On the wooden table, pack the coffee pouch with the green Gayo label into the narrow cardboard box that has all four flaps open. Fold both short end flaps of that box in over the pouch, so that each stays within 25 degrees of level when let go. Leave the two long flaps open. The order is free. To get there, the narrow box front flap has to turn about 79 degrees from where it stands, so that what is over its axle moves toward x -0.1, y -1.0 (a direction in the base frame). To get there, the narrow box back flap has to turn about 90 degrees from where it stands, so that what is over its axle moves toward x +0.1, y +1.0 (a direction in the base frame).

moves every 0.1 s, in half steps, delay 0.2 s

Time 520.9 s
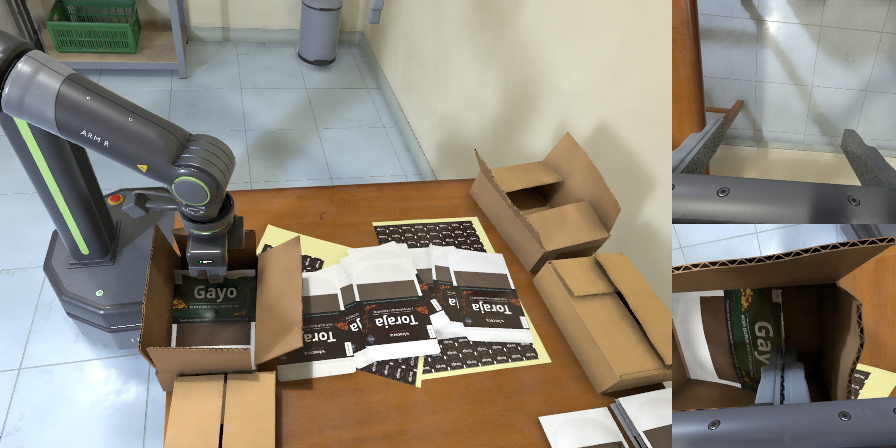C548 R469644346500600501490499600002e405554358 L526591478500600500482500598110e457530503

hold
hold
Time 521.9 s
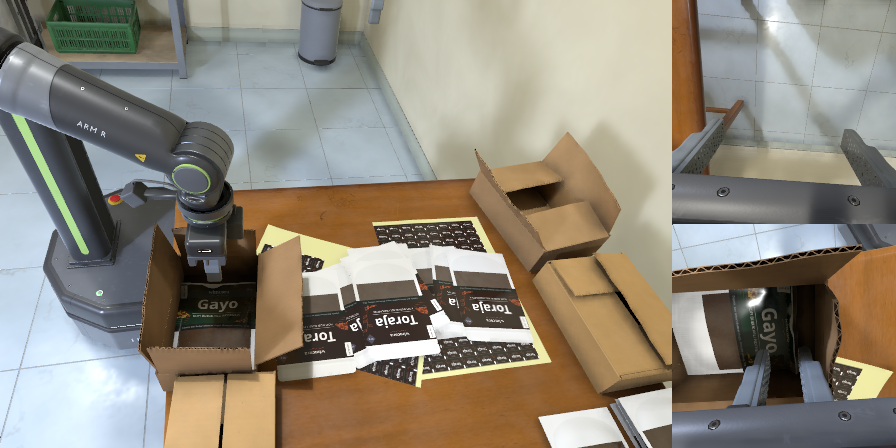C548 R469637347500600500490500600026e402551355 L526591478500600500482500598110e457530503

R497420519
R497438519
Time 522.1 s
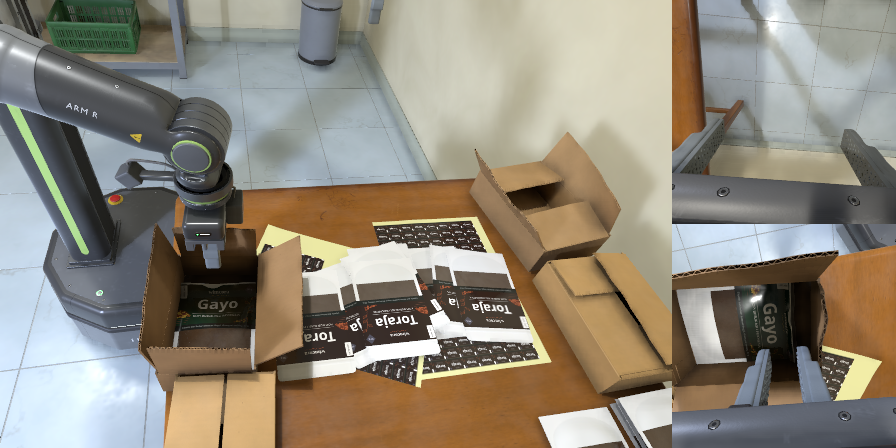C548 R469626349500600500490500600002e400546350 L526591478500600500482500598110e457530503

R497460514
hold
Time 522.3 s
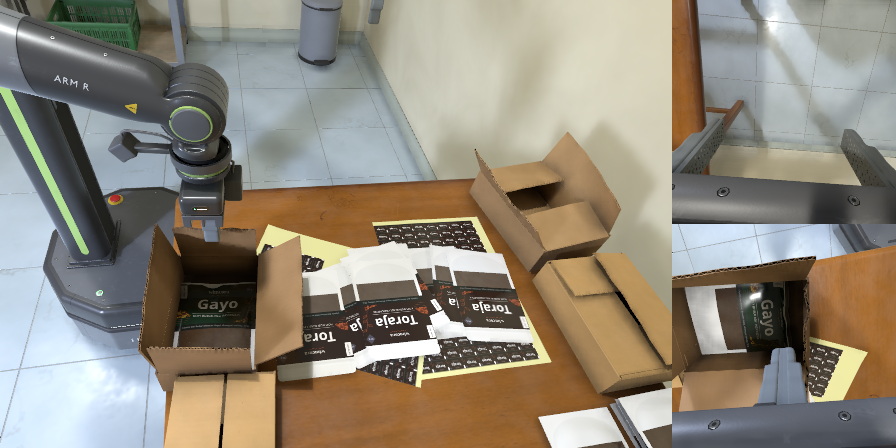C548 R468620351500600500490500600000e399542347 L526591478500600500482500598110e457530503

hold
R497498501
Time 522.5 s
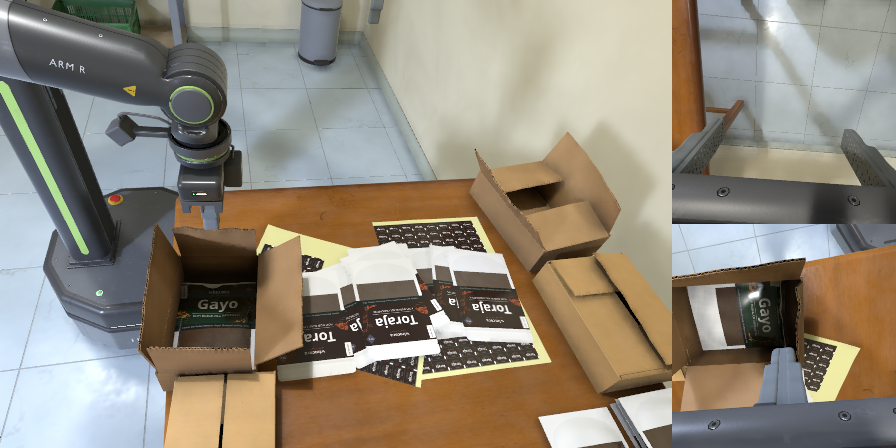C548 R468619351500600500490500600000e399541346 L526591478500600500482500598110e457530503

hold
R497498505
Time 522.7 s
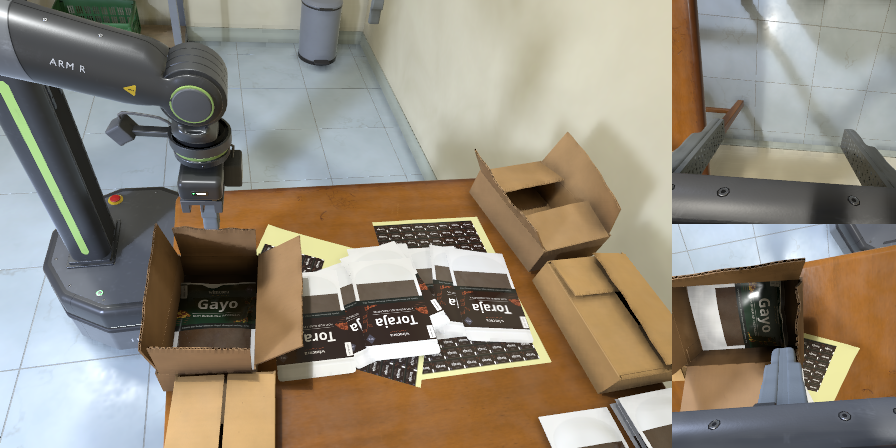C548 R468619351500600501490499600000e399541346 L526591478500600500482500598110e457530503

R498498513500504500500
R497504530500506500500
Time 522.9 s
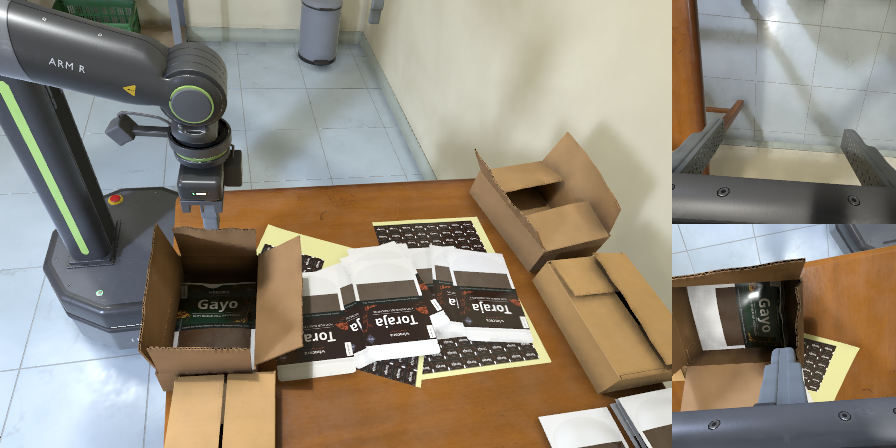C548 R468619351500600501490499600000e399541346 L526591478500600500482500598110e457530503

R494518553
R493536546
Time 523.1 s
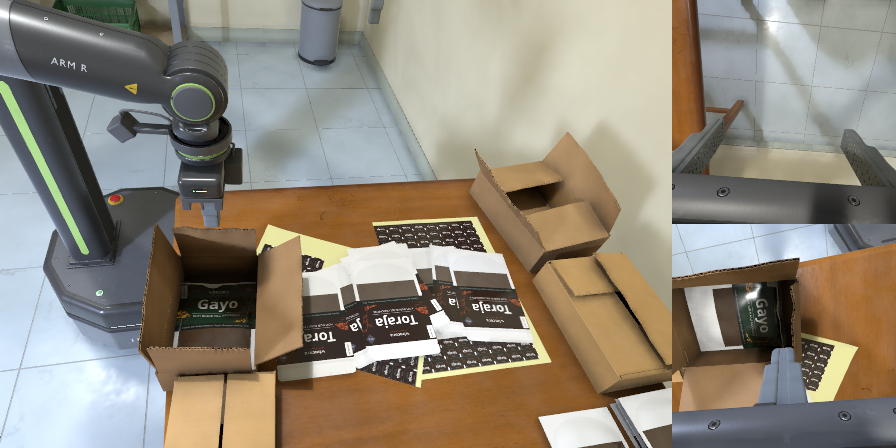C548 R468620354500600501493499600000e398542347 L526591478500600500482500598110e457530503

R496552512
R500550473
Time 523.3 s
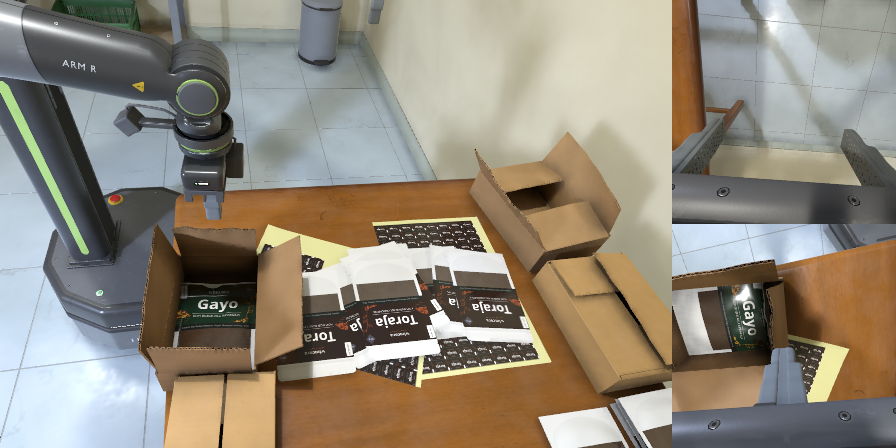C548 R468624360500600501493499600000e398548352 L526591478500600500482500598110e457530503

R502536447
R502532436
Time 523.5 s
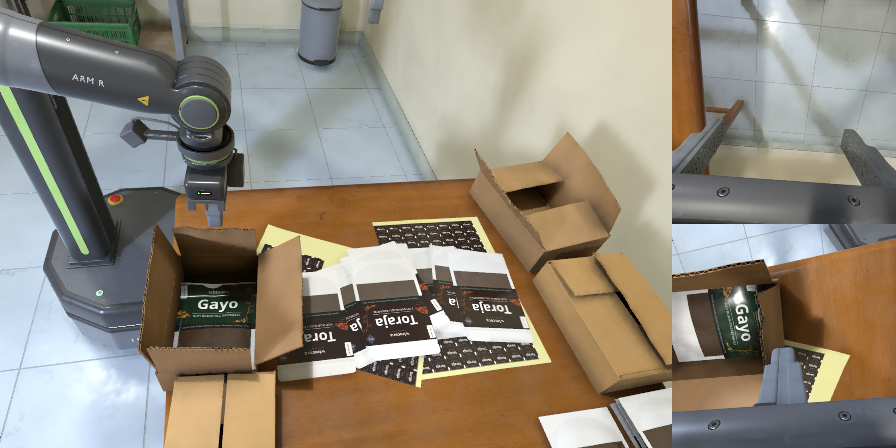C548 R468630357499600501493499600000e399551354 L526591478500600500482500598110e457530503

R502540443
R499544457
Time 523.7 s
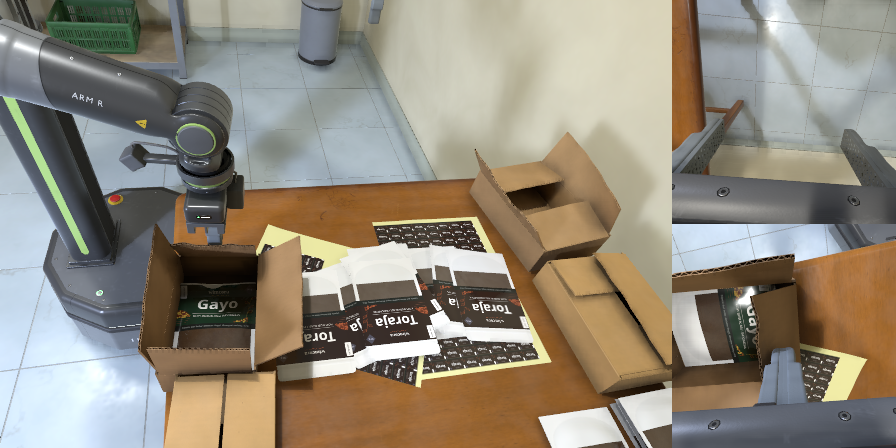C548 R469635348499600501493499600000e401550354 L526591478500600500482500598110e457530503

R499542475
R498536486
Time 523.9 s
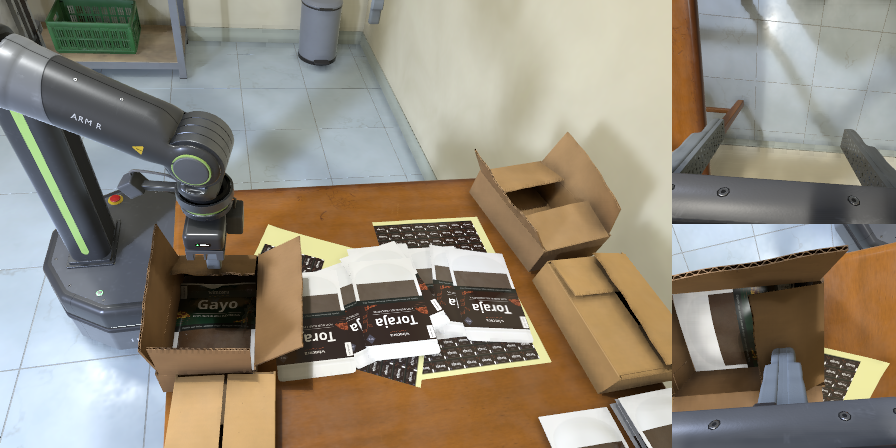C548 R469640344499600501493499600000e404551355 L526591478500600500482500598110e457530503

R498528495
R498518499
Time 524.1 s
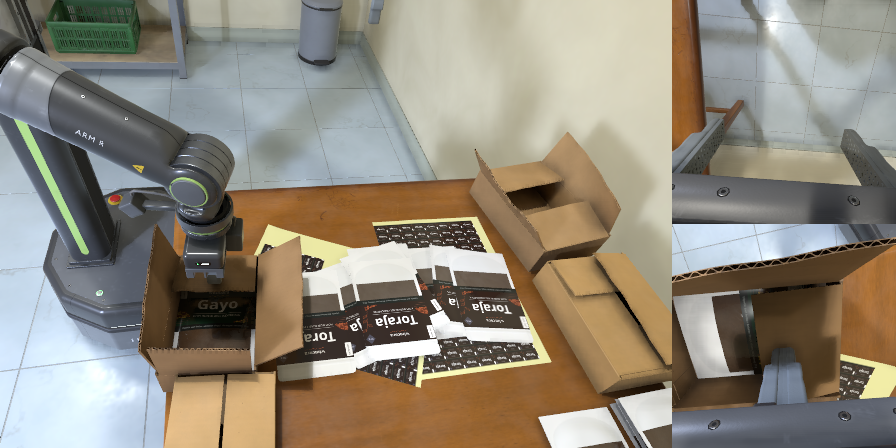C548 R469643343499600501493499600000e406553357 L526591478500600500482500598110e457530503

R500504500
R497482496
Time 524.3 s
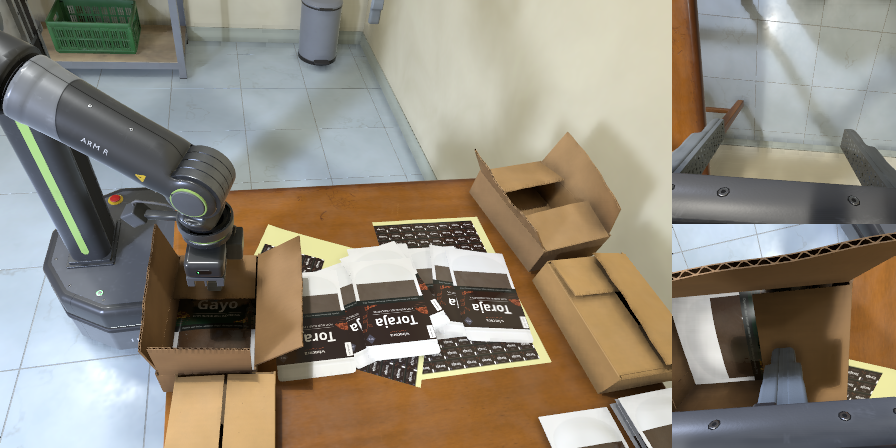C548 R469646343499600501493499600000e407554358 L526591478500600500482500598110e457530503

R496456489
R499440470
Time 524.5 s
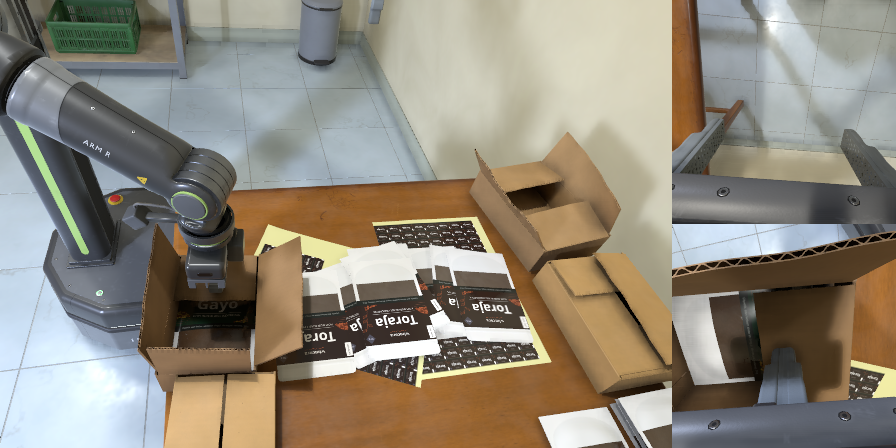C548 R469645342499600501493499600000e406553357 L526591478500600500482500598110e457530503

R502436443
R504436424
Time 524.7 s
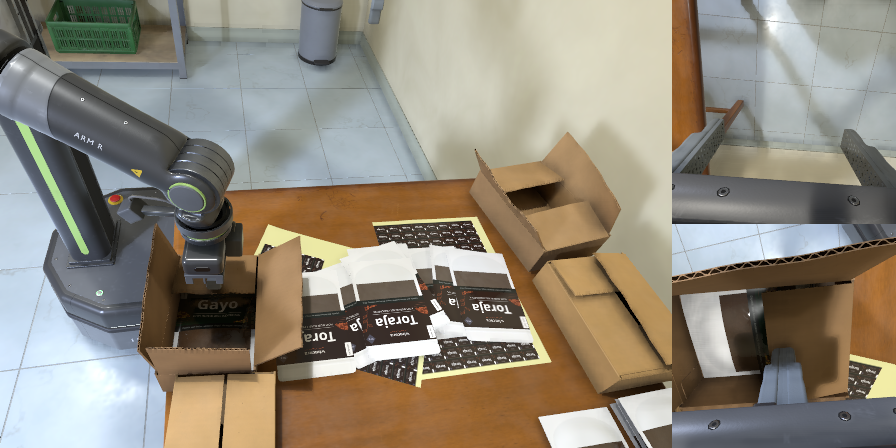C548 R469638339500600500493500600000e405549353 L526591478500600500482500598110e457530503

R503434417
R504436415
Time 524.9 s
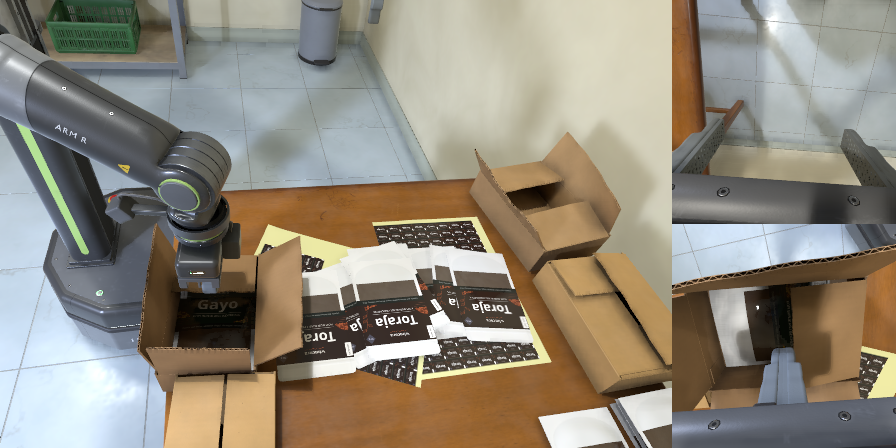C548 R470631330500600501493499600000e406543348 L526591478500600500482500598110e457530503

R505442413
R504464415
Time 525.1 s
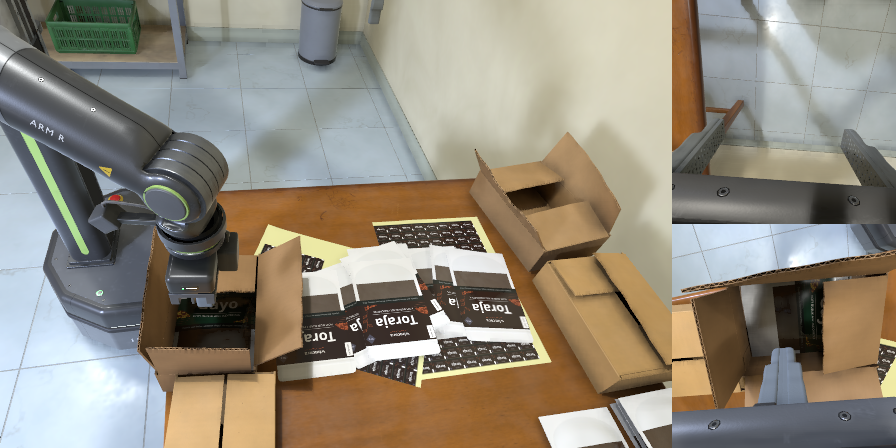C548 R470624321499600501493499600000e408537343 L526591478500600500482500598110e457530503

R503496421498500499500
R500528446
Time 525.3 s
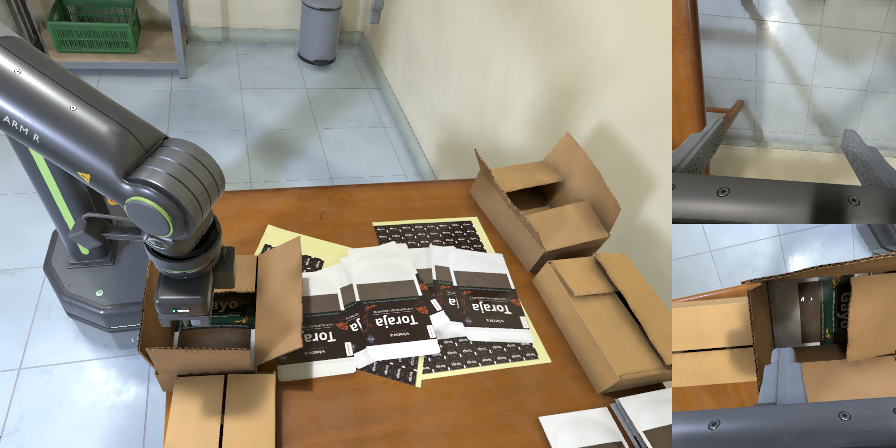C548 R471620311500600501493499600000e412533342 L526591478500600500482500598110e457530503

R497554487
R496552527
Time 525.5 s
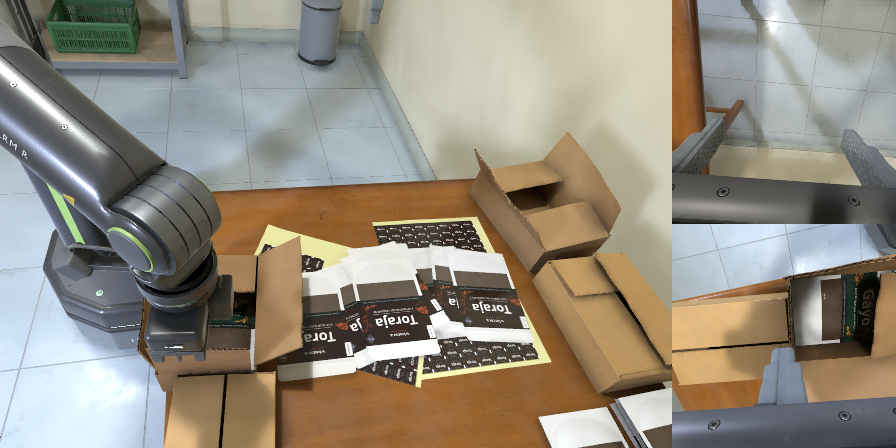C548 R472625303500600501493499600000e419535344 L526591478500600500482500598110e457530503

R492530556
R490516571
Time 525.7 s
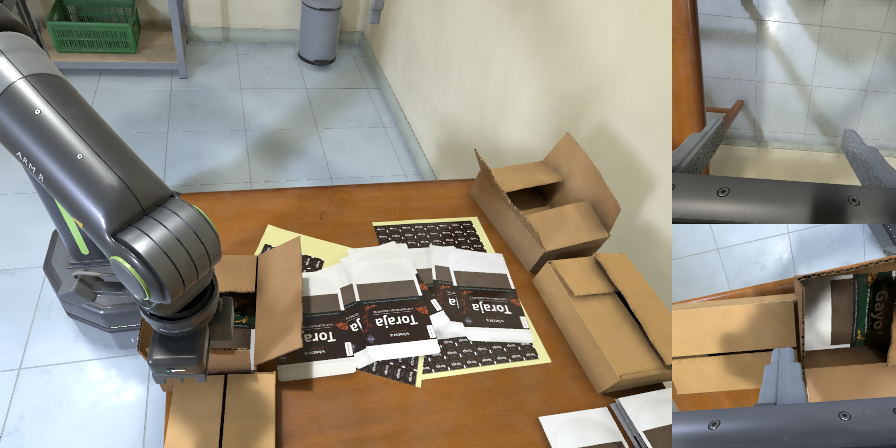C548 R472629306500600501493499600000e421539347 L527591478500600500482500598110e457530503

R490522571
R493536564
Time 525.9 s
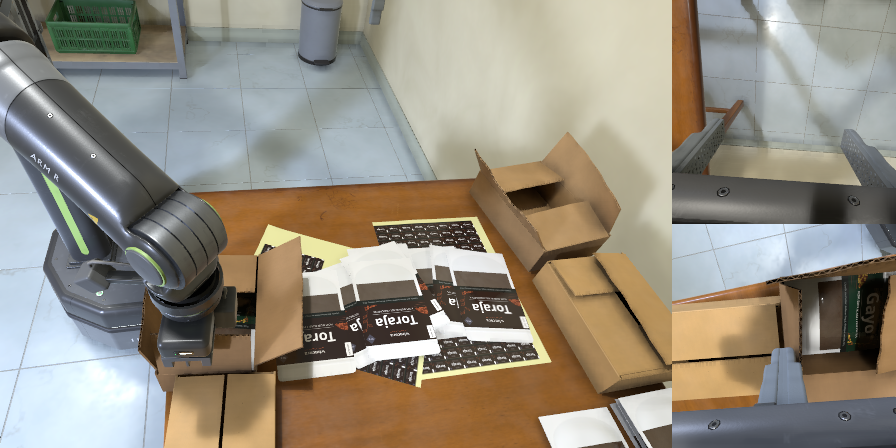C548 R471631313500600500493500600000e415541347 L526591478500600500482500598110e457530503

R498548550
R498548535
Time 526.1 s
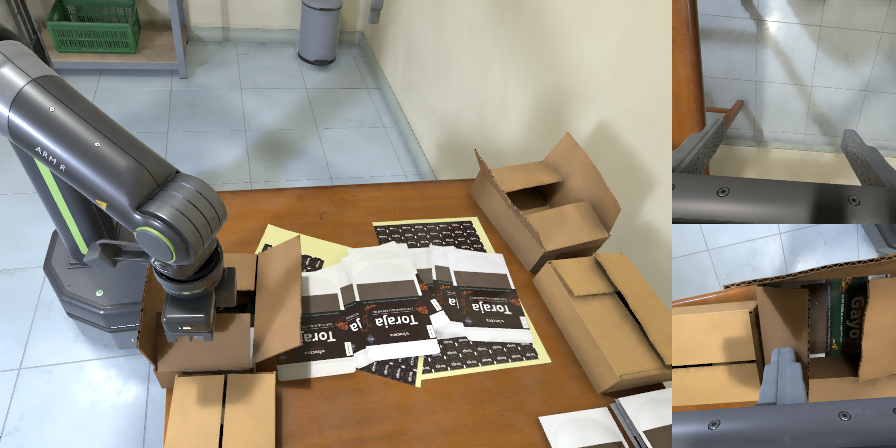C548 R470635320500600500493500600000e413544349 L526591478500600500482500598110e457530503

R497538521
R496528512
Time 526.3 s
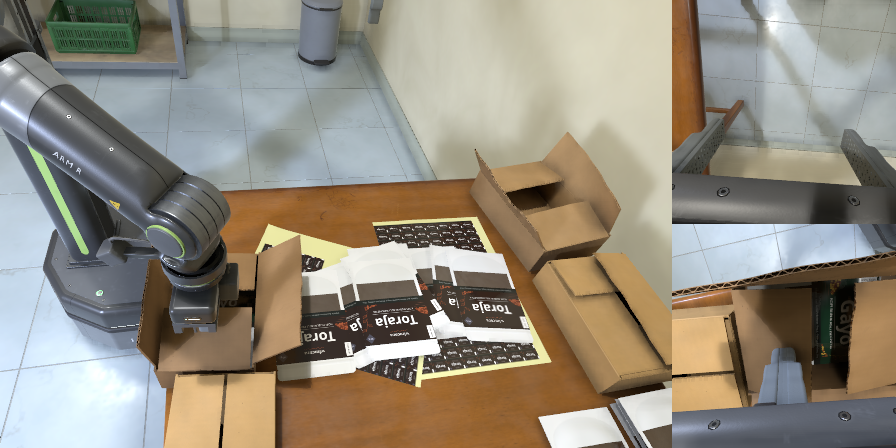C548 R470641324500600500493500600000e414548353 L526591478500600500482500598110e457530503

R496520507
R496514504
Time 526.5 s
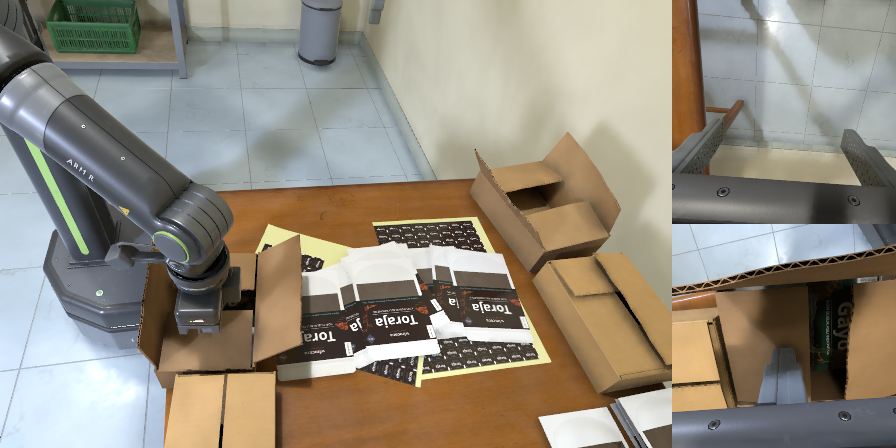C548 R470645325500600500493500600000e415550355 L526591478500600500482500598110e457530503

hold
R497500501
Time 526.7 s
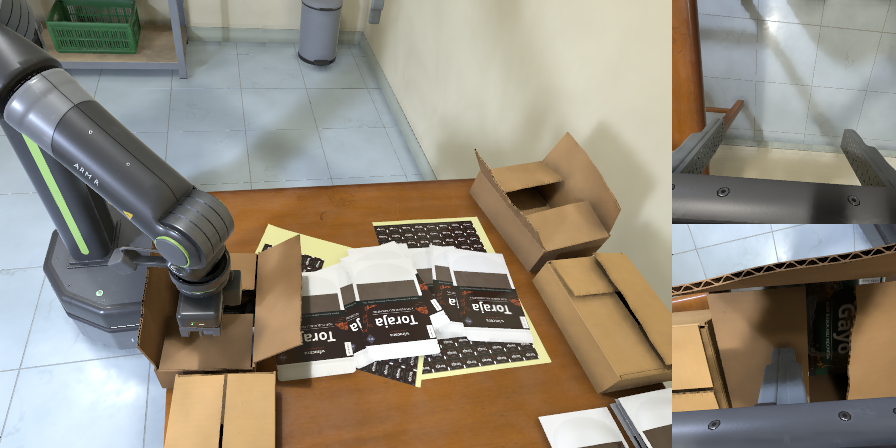C548 R470647325500600500493500600000e417551356 L526591478500600500482500598110e457530503

R499498502
hold
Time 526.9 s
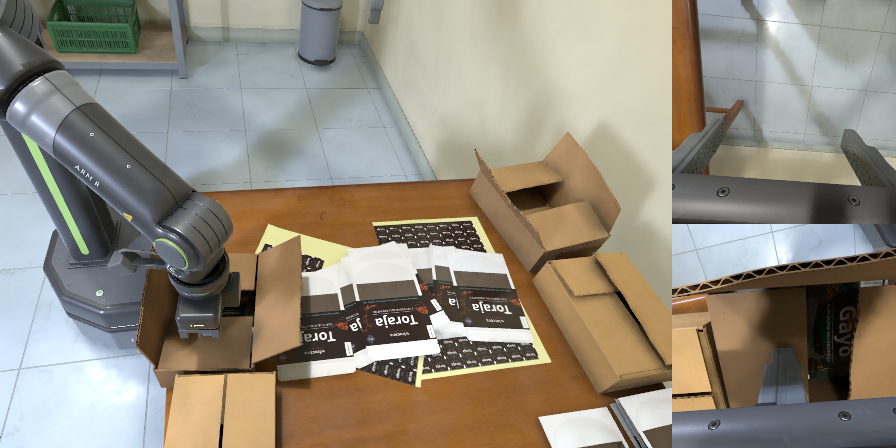C548 R470647325500600500493500600000e417551356 L526591478500600500482500598110e457530503

hold
hold
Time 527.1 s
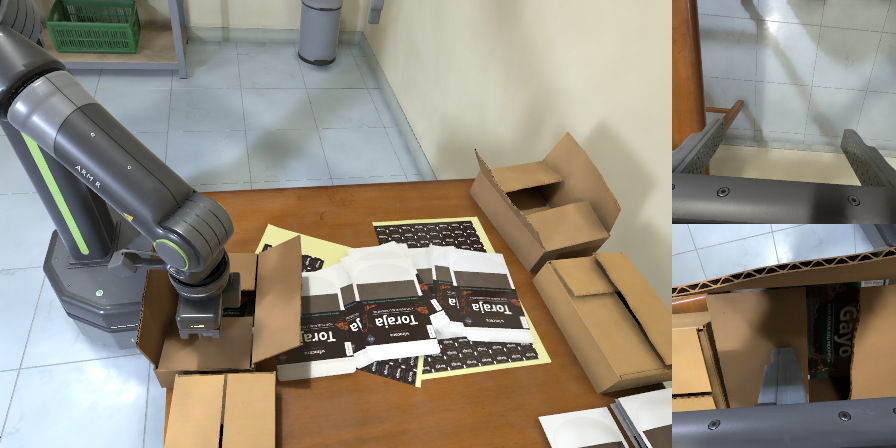C548 R470647325500600500493500600000e417551356 L526591478500600500482500598110e457530503

R497488501
R497478501
R497462496
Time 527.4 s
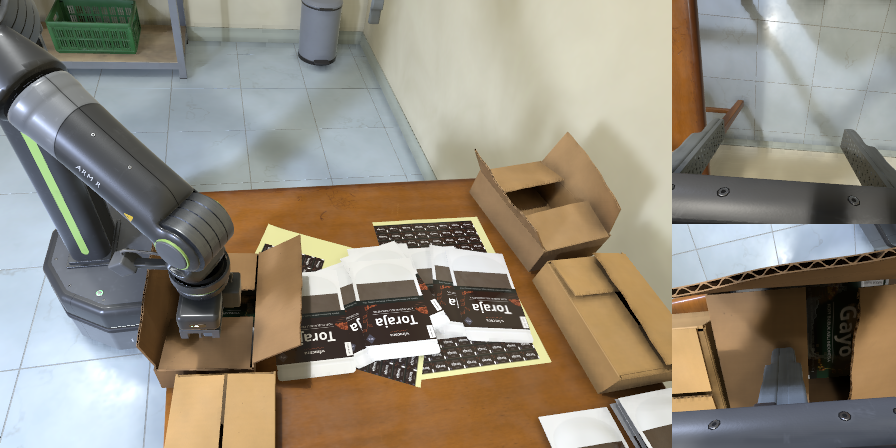C548 R470647325500600500493500600000e416551356 L526591478500600500482500598110e457530503

R498446495
R498428495
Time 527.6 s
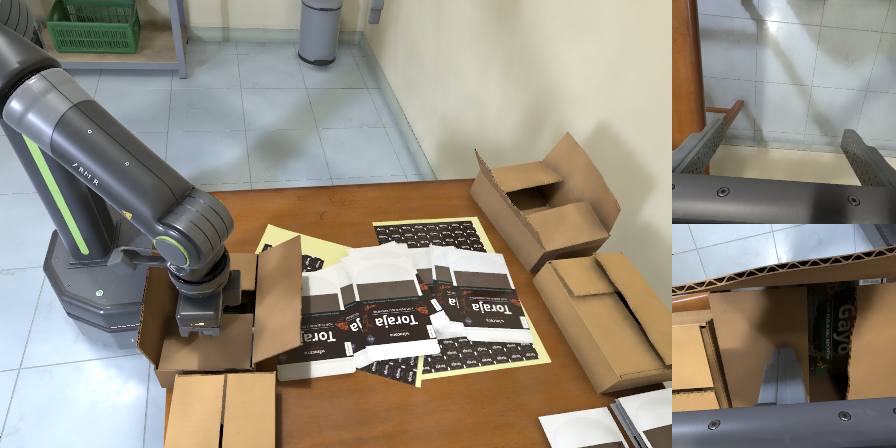C548 R470644325500600500493500600000e414549353 L526591478500600500482500598110e457530503

R498416495500500500528
R498410495
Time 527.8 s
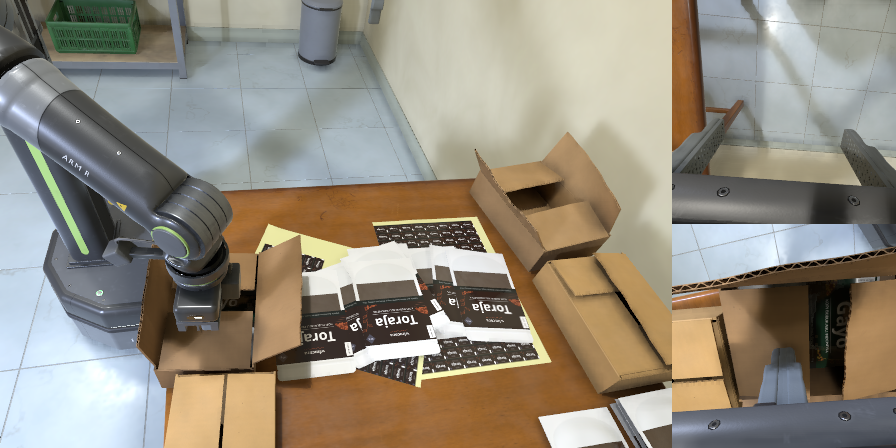C548 R470638324500600500493500600000e410545349 L526591478500600500482500598110e457530503

R497410496502500501540
R499410497502500501540
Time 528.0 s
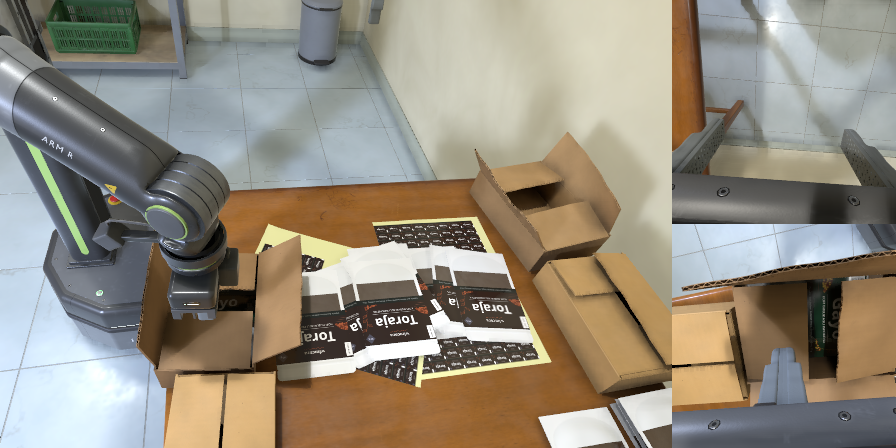C548 R470628323500600500493500600000e407538344 L526591478500600500482500598110e457530503

R498412499500500500540
R497430501501500498540
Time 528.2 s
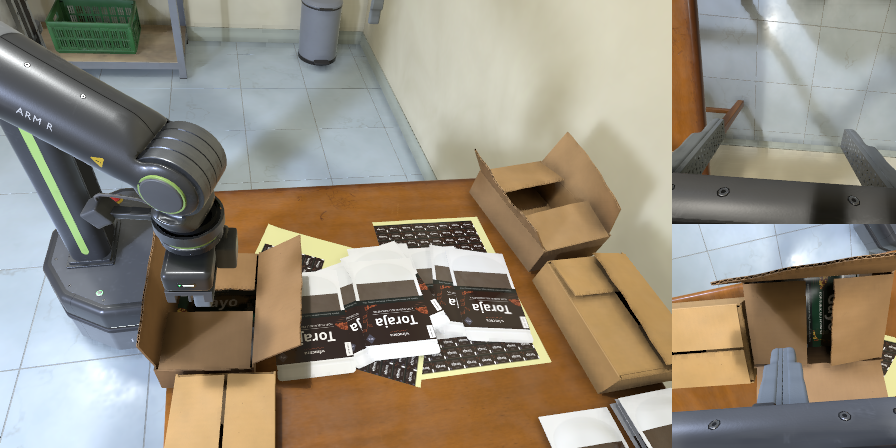C548 R470618323499600500493500600013e405530339 L526591478500600500482500598110e457530503

R496454503503500499535
R497476501
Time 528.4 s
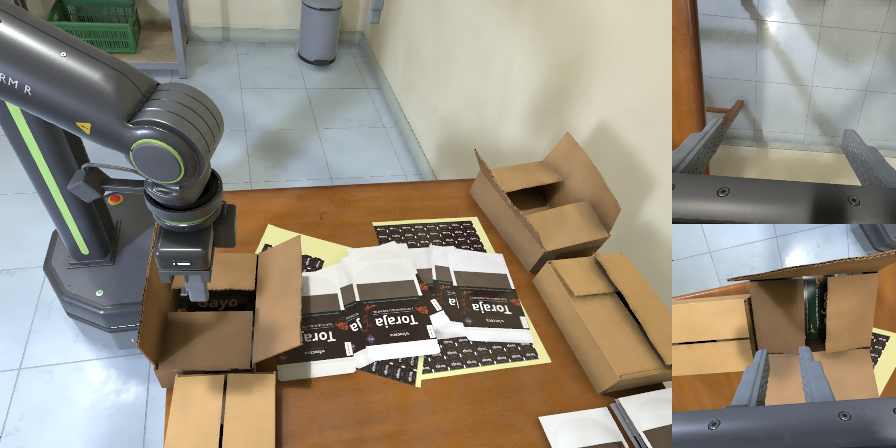C548 R470609323500600500493500600042e404522336 L526591478500600500482500598110e457530503

R497490501500500500500
hold
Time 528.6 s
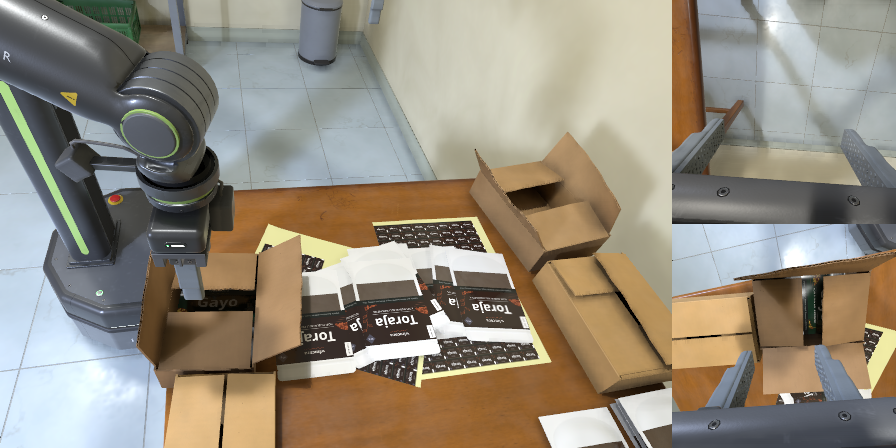C548 R470605323500600500493499600069e404519334 L526591478500600500482500598110e457530503

hold
hold
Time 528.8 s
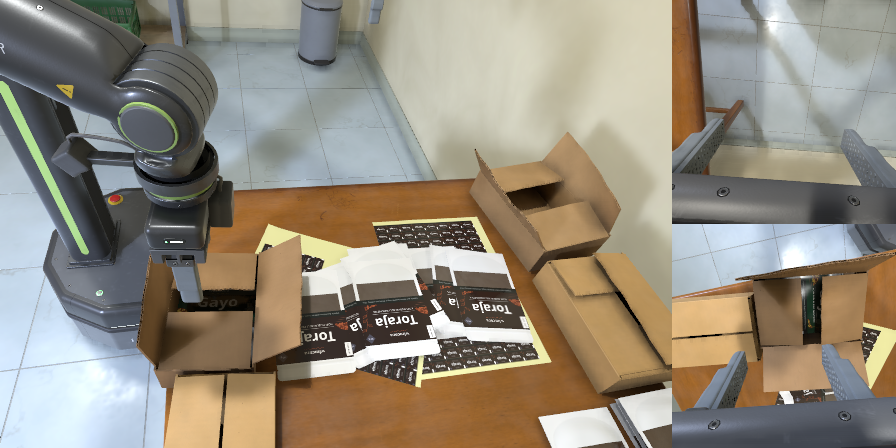C548 R470605323500600500493499600070e404519334 L526591478500600500482500598110e457530503

hold
hold
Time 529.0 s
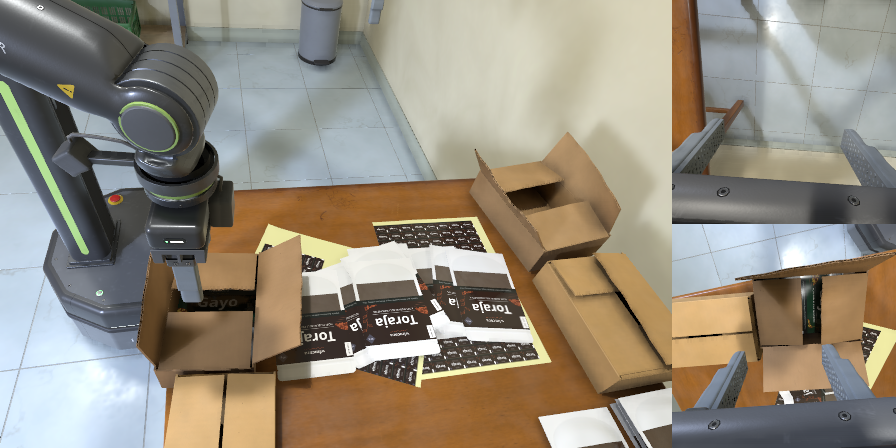C548 R470605323500600500493499600070e404519334 L526591478500600500482500598110e457530503

hold
hold
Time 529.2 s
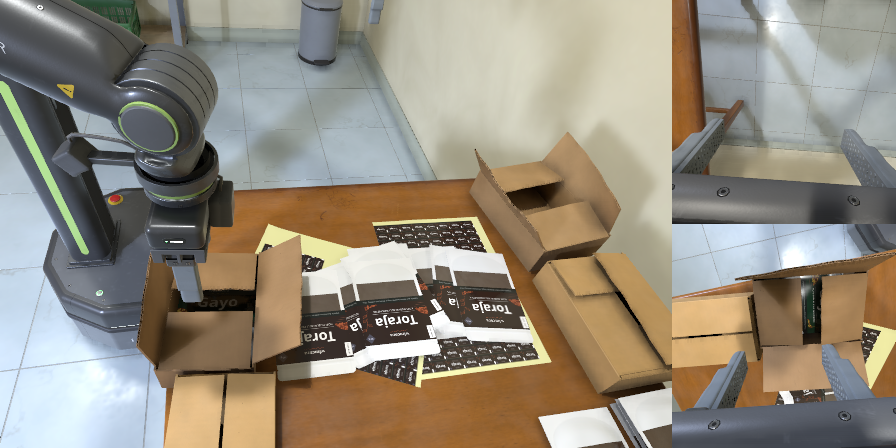C548 R470605323500600501493499600070e404519334 L526591478500600500482500598110e457530503

hold
hold
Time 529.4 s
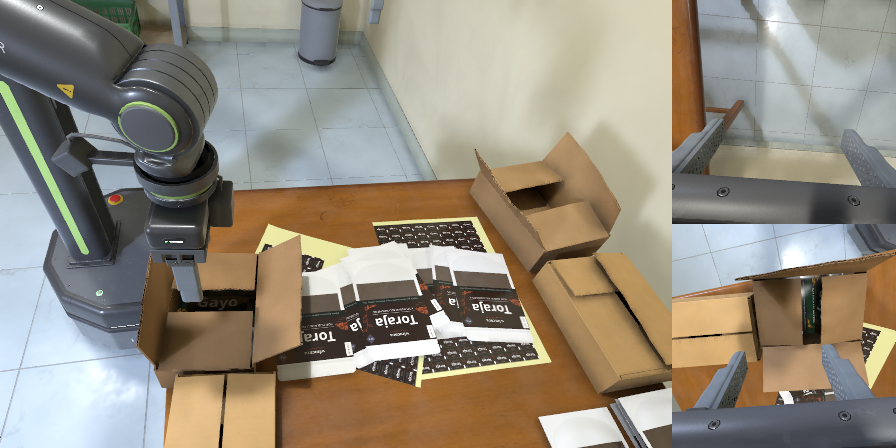C548 R470605323500600501493499600070e404519334 L526591478500600500482500598110e457530503

done
